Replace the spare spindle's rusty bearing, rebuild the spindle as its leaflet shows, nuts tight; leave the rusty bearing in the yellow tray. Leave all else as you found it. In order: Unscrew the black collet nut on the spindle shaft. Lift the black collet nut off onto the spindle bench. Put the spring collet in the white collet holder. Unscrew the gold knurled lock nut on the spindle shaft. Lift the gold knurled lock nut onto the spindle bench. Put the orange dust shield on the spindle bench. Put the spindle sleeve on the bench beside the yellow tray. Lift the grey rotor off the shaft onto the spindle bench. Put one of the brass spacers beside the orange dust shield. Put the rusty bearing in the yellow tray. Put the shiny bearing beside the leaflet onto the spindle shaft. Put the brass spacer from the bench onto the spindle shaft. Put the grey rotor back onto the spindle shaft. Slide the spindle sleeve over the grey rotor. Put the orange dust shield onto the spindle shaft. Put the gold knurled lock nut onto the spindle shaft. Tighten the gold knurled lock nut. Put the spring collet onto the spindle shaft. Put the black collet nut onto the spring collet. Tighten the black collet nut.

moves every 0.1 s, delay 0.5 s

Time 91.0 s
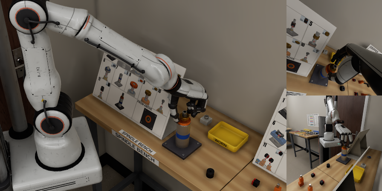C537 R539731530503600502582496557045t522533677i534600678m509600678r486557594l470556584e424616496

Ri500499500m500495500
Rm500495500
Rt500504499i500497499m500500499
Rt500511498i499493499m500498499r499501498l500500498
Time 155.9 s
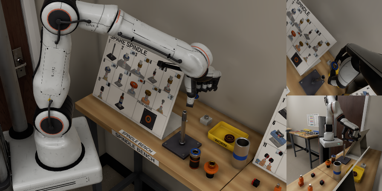C537 R546720538502600503541497591019t524539654i524595656m509564589r486560580l469560572e444617498

R500512500
hold
hold
hold
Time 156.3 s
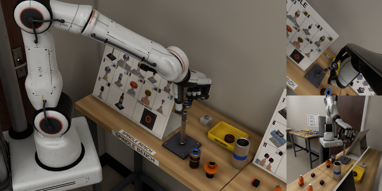C537 R540724529509600498558497582019t524539654i524595656m509564589r486560580l469560572e427616496

R499500500
R499502500
R499504500
R499505500
R499505500
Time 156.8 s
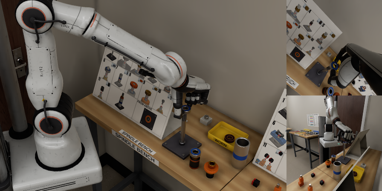C537 R540727529508600497557498582019t524539654i524595656m509564589r486560580l469560572e429616496

R499505500
R500504499
R500502499
hold
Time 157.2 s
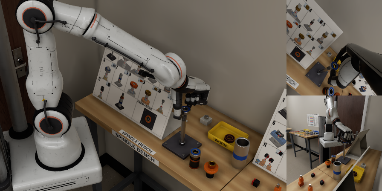C537 R540729529508600497557498582019t524539654i524595656m509564589r486560580l469560572e429616497

R499500500
hold
hold
R500500499502500502500
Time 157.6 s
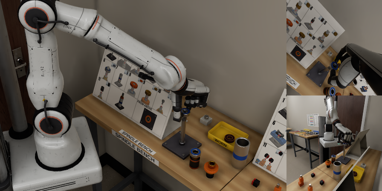C537 R540731529508600497557498582019t524539654i524595656m509564589r486560580l469560572e430616497

R500502499504500505500
R501505499506500509500
R500507499508500511500
R501507499510500512500
R500507499510500513500
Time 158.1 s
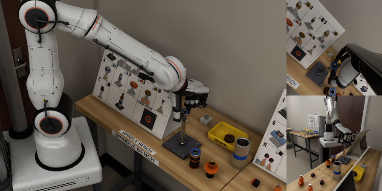C537 R539731529508600497557498582019t524539654i524595656m509564589r486560580l469560572e431616497

R500508499509500513500
R500508499509500512500
R500510499507500510500
R499513500505501507500
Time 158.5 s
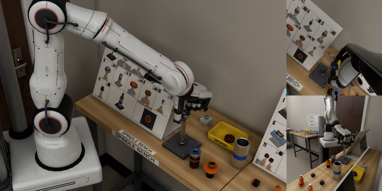C537 R539733530497600505557498582019t524539654i524595656m509564589r486560580l469560572e439616496

R499520500
R499528500501500501500
R499533500
R499533500
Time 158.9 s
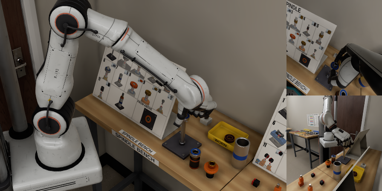C537 R539736530478596519558498582019t524539654i524595656m509564589r486560580l469560572e453619495

R499532500
R499531500
R498525500
R498518500r499501500
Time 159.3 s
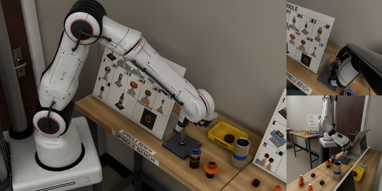C537 R538747530471593523558498582019t524539654i524594656m509564589r486560580l469560572e465624493

R499509500t500502500i500498500r500501500
Rt500499500i500501500r500499500
Rr500499500
Rt500498500i500502500
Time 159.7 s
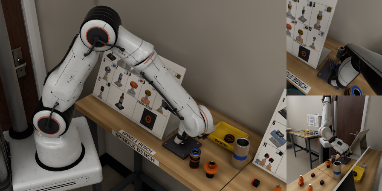C537 R538760530471593523558498582019t524539654i524594656m509564589r486560580l469560572e472627492

Rt500498500i500502500
Rt500497500i500503500
Rm500499503r500500502l500499502
Rm500499508r500497504
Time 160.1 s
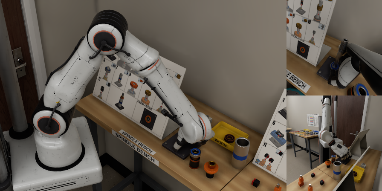C537 R538765530471593523558498581021t524538654i524595656m509564589r486560580l469559572e476629492

Rm500497510r500498508l501497507
Rm500499510l501498504
Rm500500508r500500504l501498507
Rr500500503l501499506
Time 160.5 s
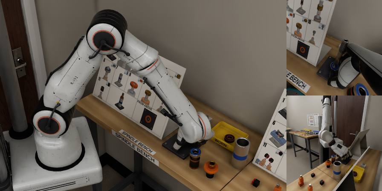C537 R538765530471593523558498581025t524535654i524599656m509564590r486559580l469559572e475629492

Rr500500503
Rm500500501r500500503
Rr500500503l500500501
R499491499r500500503l500500501
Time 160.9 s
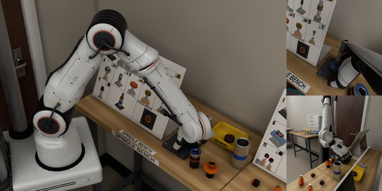C537 R538765530471593523558498581025t524534654i524599656m509562602r486557588l469556579e475629492

R499478499
R499472500
R499476500
R499485500
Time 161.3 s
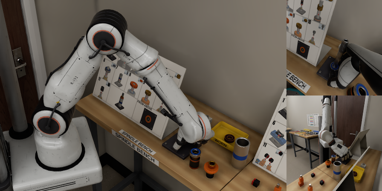C537 R538765530471593523558498581025t524534654i524599656m509562605r486557592l470555584e475629492

hold
hold
hold
hold
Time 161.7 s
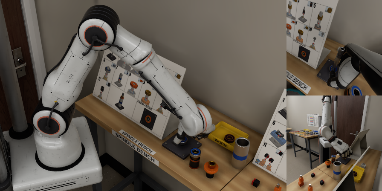C537 R538756530472593523558498581025t524534654i524599656m509562605r486557594l470555585e470626492

Rt500500501i499501502
Rt500495508i499508510m499500510
Rt500480519i502525520m498509537
Rt500465520i504539518m498544563
